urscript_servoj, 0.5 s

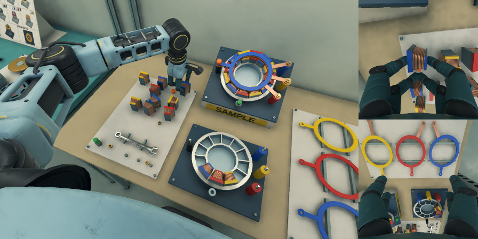R joints 134 74 -119 112 -75 98 36, 414 -340 1131, 0 0 -100, -100 0 0, 112, tips 19 -66 131, 19 66 131, -19 66 131, -19 -66 131. L joints 75 39 -79 81 74 -83 35, 575 207 959, 14 -1 -99, -98 11 -14, 27, tips 19 20 130, 19 -22 131, -19 -5 130, -19 5 130. Torso joints 755. Base. Camera 120 26 1442, 51 21 -83, 38 -93 0
servoj([2.3333, 1.2937, -2.0755, 1.9500, -1.3034, 1.7160, 0.6286]) # right
rq_move(0) # right
set_thumb([0.019, -0.066, 0.131]) # right
set_index([0.019, 0.066, 0.131]) # right
set_middle([-0.019, 0.066, 0.131]) # right
set_ring([-0.019, -0.066, 0.131]) # right
servoj([1.3096, 0.6862, -1.3860, 1.4175, 1.2850, -1.4425, 0.6073]) # left
rq_move(194) # left
set_thumb([0.019, 0.020, 0.130]) # left
set_index([0.019, -0.022, 0.131]) # left
set_middle([-0.019, -0.005, 0.130]) # left
set_ring([-0.019, 0.005, 0.130]) # left
set_torso([0.755])
set_base([0.000, 0.000, 0.0000])

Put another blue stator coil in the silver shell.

servoj([2.3309, 1.2974, -2.0779, 1.9545, -1.3075, 1.7119, 0.6291]) # right
servoj([1.3461, 0.6938, -1.3912, 1.4334, 1.3113, -1.4658, 0.6144]) # left
rq_move(228) # left
set_thumb([0.019, -0.004, 0.119]) # left
set_index([0.019, 0.015, 0.110]) # left
set_middle([-0.019, 0.029, 0.104]) # left
set_ring([-0.019, -0.029, 0.104]) # left
set_torso([0.757])
